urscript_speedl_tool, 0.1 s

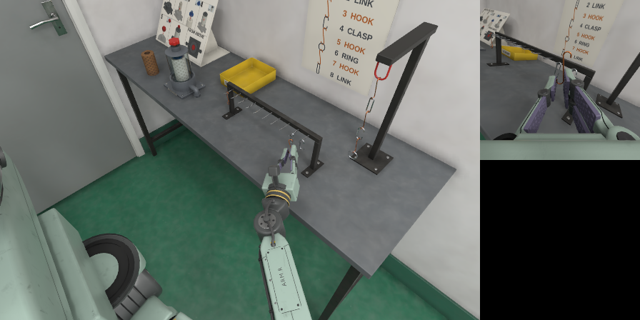R 110 620 563, 30 0 95, 92 -28 -29, 12. Base. Camera 738, -4 75 66, 100 5 0

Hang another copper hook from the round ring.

speedl(in_tool([-0.042, 0.152, -0.106, 0.48, 0.14, 0.00]), a=5)
rq_move(235)
set_base([0.000, 0.000, 0.00])
